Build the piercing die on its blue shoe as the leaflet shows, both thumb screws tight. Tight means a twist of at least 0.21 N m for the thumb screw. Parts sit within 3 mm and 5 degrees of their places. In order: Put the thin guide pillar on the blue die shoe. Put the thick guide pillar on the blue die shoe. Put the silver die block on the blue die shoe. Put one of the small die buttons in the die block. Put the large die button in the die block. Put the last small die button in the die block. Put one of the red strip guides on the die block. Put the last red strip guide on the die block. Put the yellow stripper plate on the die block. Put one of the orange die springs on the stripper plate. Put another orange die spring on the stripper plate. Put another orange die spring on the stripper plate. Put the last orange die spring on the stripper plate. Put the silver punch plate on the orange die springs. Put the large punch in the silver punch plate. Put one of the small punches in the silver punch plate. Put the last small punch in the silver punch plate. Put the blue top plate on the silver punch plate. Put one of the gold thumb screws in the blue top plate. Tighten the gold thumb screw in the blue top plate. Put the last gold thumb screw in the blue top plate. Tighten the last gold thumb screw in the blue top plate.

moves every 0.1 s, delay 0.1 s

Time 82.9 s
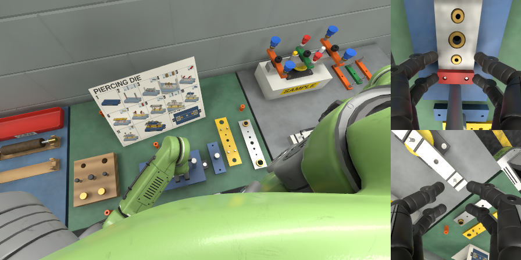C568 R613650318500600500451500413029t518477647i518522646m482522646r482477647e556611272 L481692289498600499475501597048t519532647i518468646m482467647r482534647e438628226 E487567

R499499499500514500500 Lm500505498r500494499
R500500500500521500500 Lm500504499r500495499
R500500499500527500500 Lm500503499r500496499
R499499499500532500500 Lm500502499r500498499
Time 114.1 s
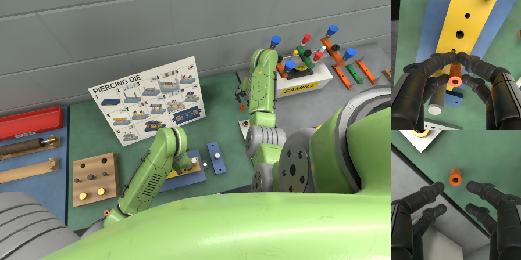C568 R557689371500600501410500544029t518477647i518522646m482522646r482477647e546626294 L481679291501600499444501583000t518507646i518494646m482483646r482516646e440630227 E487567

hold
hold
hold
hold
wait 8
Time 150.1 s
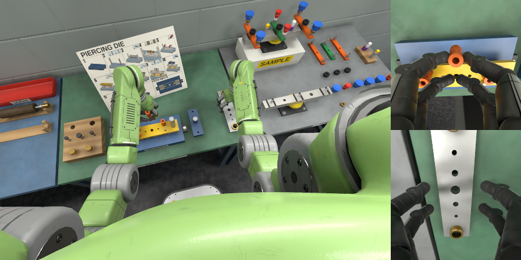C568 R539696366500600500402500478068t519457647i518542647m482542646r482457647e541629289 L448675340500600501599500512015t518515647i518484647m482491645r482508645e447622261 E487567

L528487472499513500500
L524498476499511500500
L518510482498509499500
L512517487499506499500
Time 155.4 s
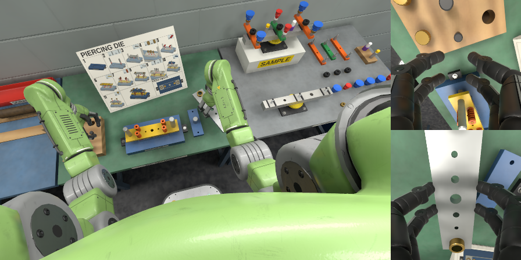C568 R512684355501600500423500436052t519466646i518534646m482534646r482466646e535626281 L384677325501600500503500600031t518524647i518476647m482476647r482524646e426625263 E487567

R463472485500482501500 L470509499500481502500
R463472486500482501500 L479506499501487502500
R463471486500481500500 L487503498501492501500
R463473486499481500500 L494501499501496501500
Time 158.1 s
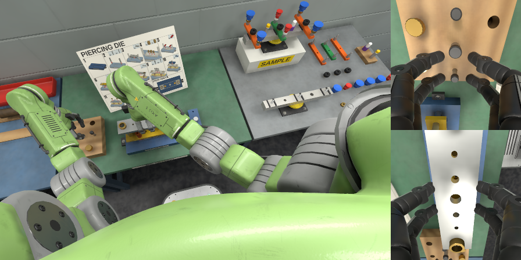C568 R448668331500600500524500403052t519466646i518534646m482534646r482466646e509614285 L371681325500600500476500597031t518524647i518476647m482476647r482524646e422624266 E487567

L502499498
hold
R501495499
R500497498
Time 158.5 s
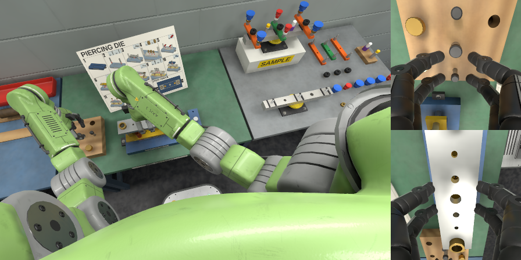C568 R448668331500600500524500403052t519466646i518534646m482534646r482466646e509614285 L371681325500600500476500597031t518524647i518476647m482476647r482524646e422624266 E487567

R500498498
R501498498
R502497499
R502498499
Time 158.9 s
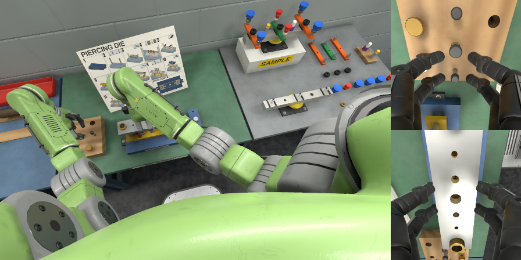C568 R448670331500600500524500403052t519466646i518534646m482534646r482466646e509615284 L371681325500600500476500597031t518524647i518476647m482476647r482524646e422624266 E487567

R501498499
R501499499
R501498499
hold
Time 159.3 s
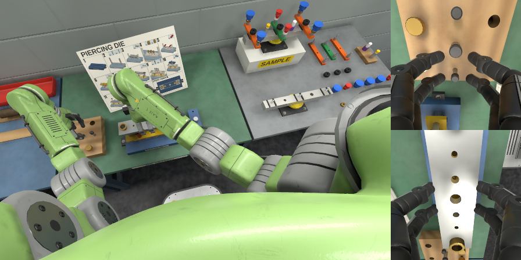C568 R448671331500600500524500403052t519466646i518534646m482534646r482466646e509616285 L371681325500600500476500597031t518524647i518476647m482476647r482524646e422624266 E487567

hold
hold
R501502498
R501509498
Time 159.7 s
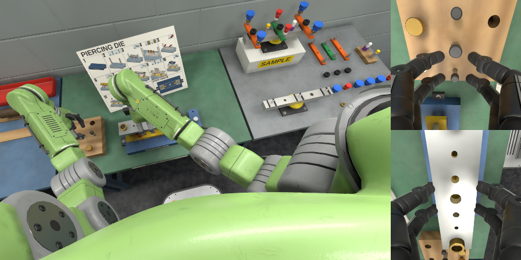C568 R447672331500600500524500403052t519466646i518534646m482534646r482466646e509616284 L371681325500600500476500597031t518524647i518476647m482476647r482524646e422624266 E487567

R501511498
R501507500
R501502499
hold
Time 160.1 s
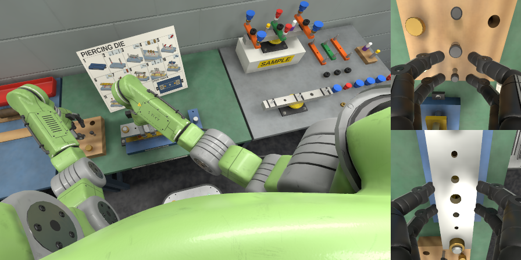C568 R447678331500600500524500403052t519466646i518534646m482534646r482466646e509618284 L371681325500600500476500597031t518524647i518476647m482476647r482524646e422625266 E487567

hold
R501500498t500512497i500483496m500483496r500517496 L502505498
R502500498500499500500t500501500i500500501m500500501r500501500 L502512498
Rt500499500i500501500m500501500r500499500 L502515499
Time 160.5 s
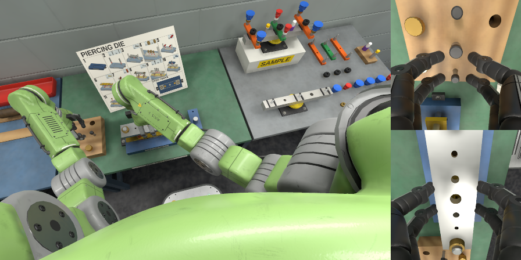C568 R447678331500600500524500403054t519465646i518535647m482534646r482465646e509618285 L371684325500600500476500597031t518524647i518476647m482476647r482524646e421625266 E487567

R502500499500500500500t500499500i500501500m500501500r500499500 L501514499t500497500i500503500m500503500r500497500
Rt500498500i500501500m500502500r500499500 L501509499t500495500i500505500m500505500r500495500
Rt500498500i500502500m500502500r500498500 L501504499t500495500i500505500m500505500
Rt500494500i500507500m500507500r500494500 Lt500495500i500505500m500505500r500495500
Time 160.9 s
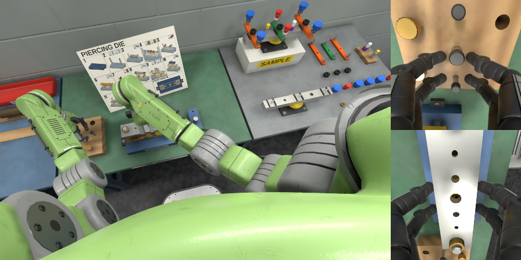C568 R447678331500600500524500403058t519463646i518537647m482537647r482463647e510618285 L372689325500600500476500597023t518519647i518480647m482480647r482520646e422626266 E487567

R502498499i500506500m500506500 Lt500495500i500505500m500505500r500495500
R502489499 Lt500499499i500503499m500502499r500498499
R504480500500501500500t500503500i500497500m500497500r500502500 Lt500496498i500507497m500506498r500495498
R509474502500502500500t500505500i500494500m500494500r500506500 Lt500493497i500512495m500510496r500491496
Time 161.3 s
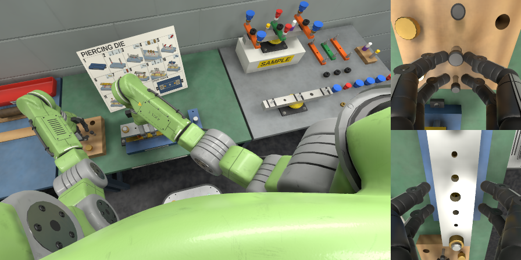C568 R448674331500600500524500403067t519458646i518542647m482542647r482458647e510617285 L372689325500600500476500597018t518517646i518483647m482485646r482515646e422626266 E487567

R516474505500504500500t500502500i500498500m500498500r500502500 Lt500492497
R527480511500507500500t500502500i500497500m500497500r500503500 Lt500491497i500511496m500506498r500493498
R537486516499510499500t499500500i500501500m500501500r500499500 Lt500491497i500512496m500503499
R544490518499512499500t499500500r500499500 Lt500491497m500502499
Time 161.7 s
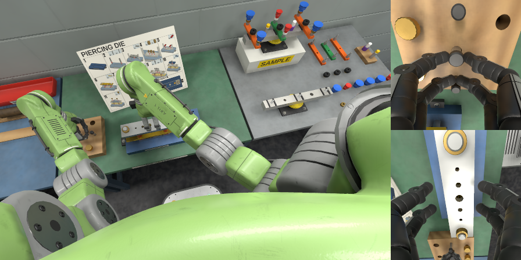C568 R458665336499600500514500401060t518462646i518538647m482538647r482462647e515615285 L372689325500600500476500597017t518516646i518484646m482493643r482507643e422626266 E487567

R547492520500513499500t500499500i500501500m500501500r500499500 Lr500498499
R549493521500513499500t501500500 L501497499t500491497i500513495m500503499r500497499
R549493521500513499500 L501494499
R550493521500513499500e517495502 L501487499e499499500
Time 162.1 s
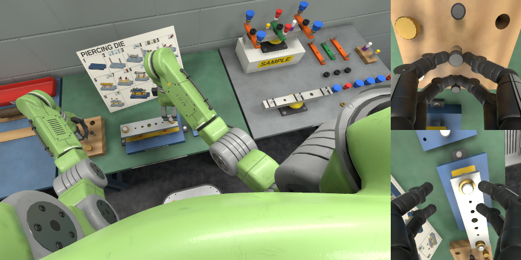C568 R478662345499600500495500400061t519462646i518539647m482539647r482461647e524615285 L371688325500600500476500597016t518516646i518484646m482493643r482507643e422626266 E487567

R549493520500513499500e509496502 L502478499e499493502
R544495518500512499500e513496504 L503467500e499494502
R538498516500510500500 L507461500
R529500511500507500500 L515460501
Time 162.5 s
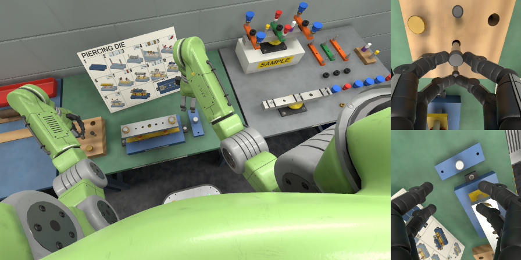C568 R496661353499600500478500402061t519462646i518539647m482539647r482461647e530615286 L373677325500600501476499597016t518516646i518484646m482493643r482507643e422625266 E487567

R520500507500505499500 L524462503
R510500503 L535469505
L544476506
L549482507
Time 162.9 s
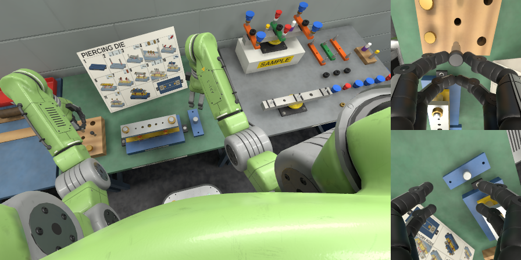C568 R501661355500600499474499403061t519462646i518539647m482539647r482461647e531615286 L386663327499600501476499597016t518516646i518484646m482493643r482507643e427622265 E487567

L551486509
L552487509
L551488509
L551489508
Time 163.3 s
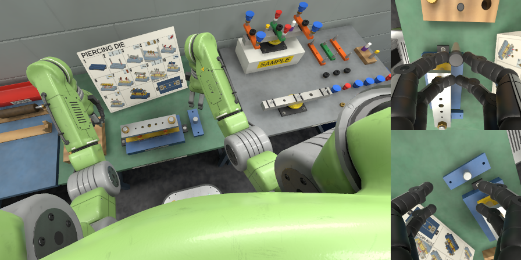C568 R501661355500600500474500403061t519462646i518539647m482539647r482461647e531615286 L407658332499600501476499597016t518516646i518484646m482493643r482507643e435621264 E487567

L552489507
R501499499 L552491505
L552496503
L552501500
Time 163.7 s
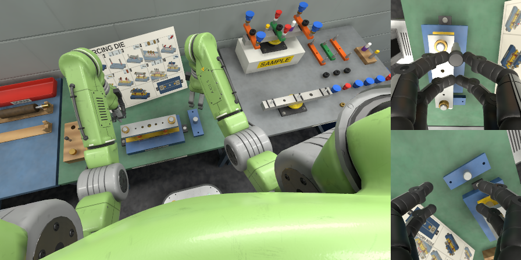C568 R501661355500600500474500403061t519462646i518539647m482539647r482461647e531615286 L429655334499600500476500597016t518516646i518484646m482493643r482507643e442620263 E487567

L550506497
L544508495
L536509494
L525507495
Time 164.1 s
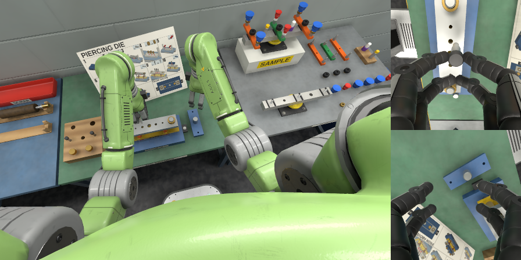C568 R501661355500600500474500403061t519462646i518539647m482539647r482461647e530615286 L448658333499600500476500597016t518516646i518484646m482493643r482507643e447623261 E487567

L515505496
L507502497
hold
hold
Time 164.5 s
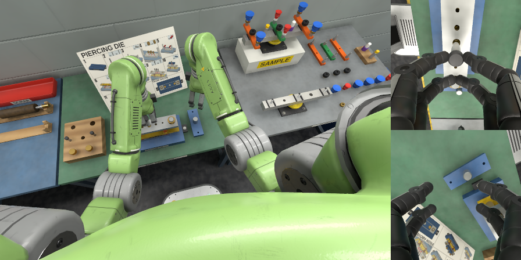C568 R501661355500600500474500403061t519462646i518539647m482539647r482461647e531615286 L452660332500600500476500597016t518516646i518484646m482493643r482507643e448625260 E487567

hold
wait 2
R500500499 L500500500
hold
hold
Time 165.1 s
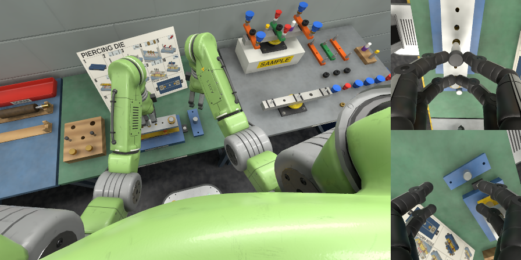C568 R501661356500600500474500403061t519462646i518539647m482539647r482461647e530615286 L452660333500600500476500597016t518516646i518484646m482493643r482507643e448625261 E487567

hold
L498502498500500499500
L496504498501500498500
L496505498
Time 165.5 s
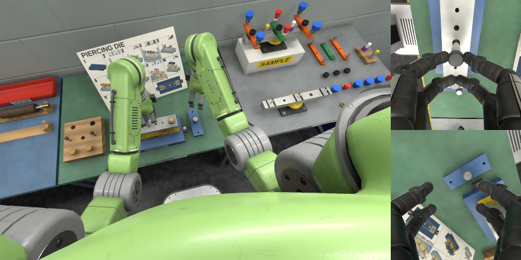C568 R501661356500600500474500403061t519462646i518539647m482539647r482461647e530615286 L451661332501600500476500597016t518516646i518484646m482493643r482507643e447626260 E487567

L499505499e499501499
L500506499e500500500
L501507499e500502499
R500500499 L500509498500500500500e500503499
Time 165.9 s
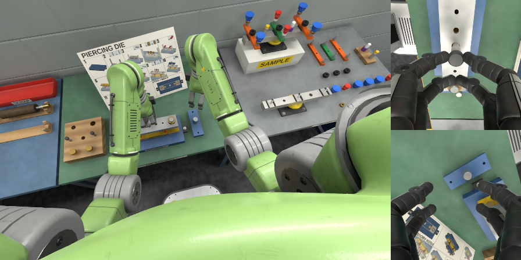C568 R501661356500600500474500403061t519462646i518539647m482539647r482461647e531615286 L451664332502600501476500597016t518516646i518484646m482493643r482507643e447627259 E487567

L501508498e500502498
L500507499e500502499
L500506499
L500505499
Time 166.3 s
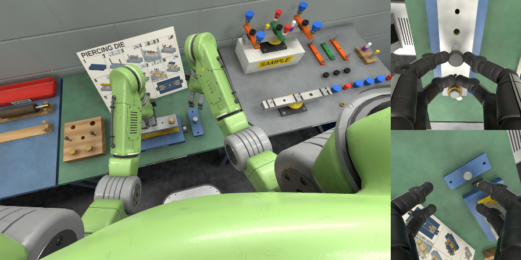C568 R500661356500600500474500403061t519462646i518539647m482539647r482461647e530615287 L451667332502600500476500597016t518516646i518484646m482493643r482507643e447628258 E487567

L500505499
hold
hold
hold
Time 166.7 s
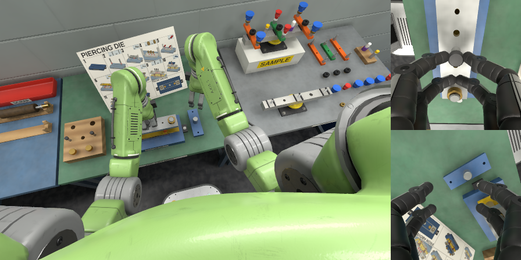C568 R500661356500600500474500403061t519462646i518539647m482539647r482461647e530615286 L451669332502600501476500597016t518516646i518484646m482493643r482507643e447629258 E487567

L500506499
L500513499
L500514499
L500512499t500493497i500510497m500502499r500498499
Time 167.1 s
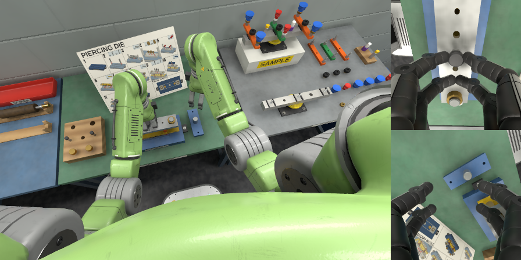C568 R500661356500600500474500403061t519462646i518539647m482539647r482461647e530615287 L451673332502600500476500597016t518516646i518484646m482493643r482507643e447631258 E487567

L500507499t500498499i500503499m500501500r500499500
Lt500501500i500499500m500499500r500501500
Lt500501500i500499500
Lt500502500i500498500m500498500r500502500
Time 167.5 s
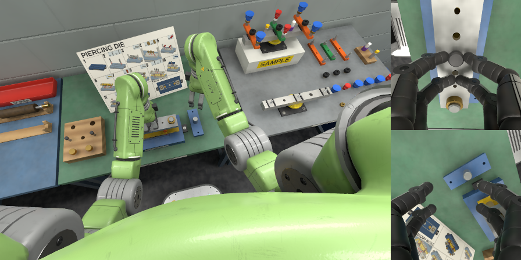C568 R500661356500600500474500403061t519462646i518539647m482539647r482461647e530615287 L451675333502600501476500597019t518517646i518483646m482492643r482508643e447631257 E487567

Lt500503500i500497500m500497500r500503500
Lt500506500i500493500m500491501r500509501
Lt500508500i500491500m500488502r500512502
Lt500508501i500491501m500489503r500511503
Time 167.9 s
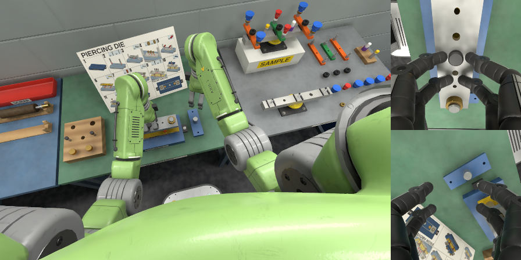C568 R500661356500600500474500403061t519462646i518539647m482539647r482461647e530615287 L451675332502600501476500597029t518523646i518478646m482485644r482515644e447631257 E487567

Li500493501m500492502r500508502
Lt500503500
Lt500499500m500497501
Lt500497500
Li500497501
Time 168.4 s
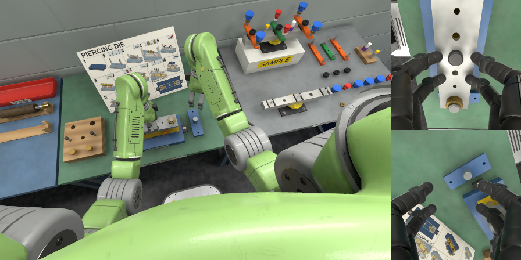C568 R500661356500600500474500403061t519462646i518539647m482539647r482461647e530615286 L451675333502600501476500597036t518526647i518474646m482477647r482523646e447631257 E487567

Lt500498500
Li500499501m500501500
L500498498t500495499i500505499m500507498r500495499
L497490498t500493498i500508498m500509497r500492498
L491481498t500493498i500510498m500510497r500491498
L480479498t500494498i500509498m500508498r500492498
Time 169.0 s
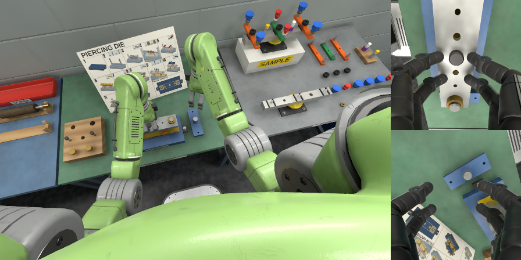C568 R500661356500600500474500403061t519462646i518539647m482539647r482461647e530615286 L450672332502600501476500597025t518520645i518479645m482483645r482518645e446630257 E487567

L470483498t500503501i500497502m500495502r500504502
L459489497t500504502i500496502m500492503
L450494497r500507502
L445498497500500501500
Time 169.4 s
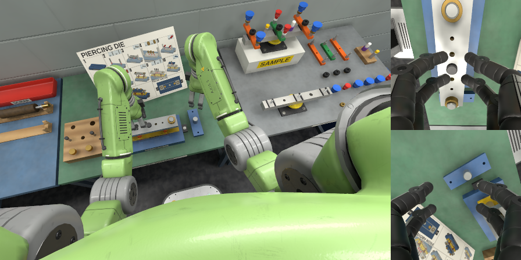C568 R500661356500600500474500403061t519462646i518539647m482539647r482461647e530615287 L435666331502600501476500597025t518521646i518480646m482481646r482519646e442626258 E487567

L445501497
L446506496499500502500
L447512496
L449518497
